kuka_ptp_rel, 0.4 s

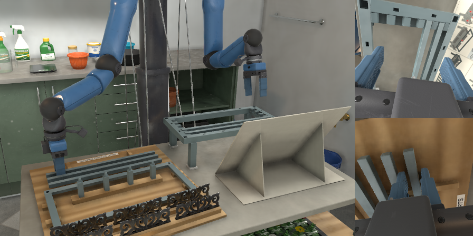R joints 56 21 63 0 -84 38, 342 -612 889, 0 0 -100, -100 8 0, 24. L joints -6 -2 125 1 -108 86, 445 174 1073, 25 -5 -97, 95 -17 26, 94. Torso joints 845. Base. Camera 1412 -826 1492, -78 50 -37, 53 85 2

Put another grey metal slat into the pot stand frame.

R: PTP_REL {A1 0.00, A2 0.10, A3 -0.54, A4 0.00, A5 0.44, A6 0.00}
R: GRIP(0.4)
